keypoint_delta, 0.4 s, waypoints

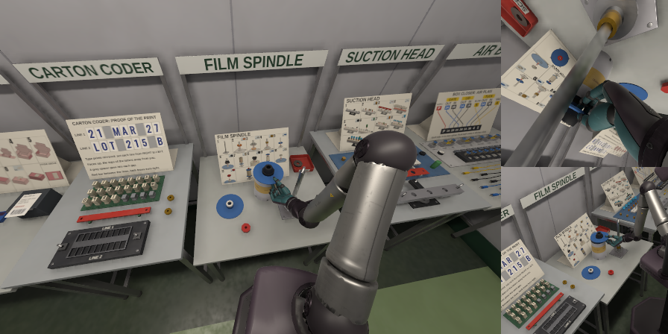R 113 630 480, -48 -31 82, -16 95 26, 1, tips 15 37 124, 24 53 125, 6 53 125, -9 41 58, -21 40 52. Base. Head 13 48. Camera 827, 0 74 67, 100 0 0

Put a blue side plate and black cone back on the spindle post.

R504426491498502499500494497t501508497i498494498m500496498r499501499l500500500 B500500500 E500500
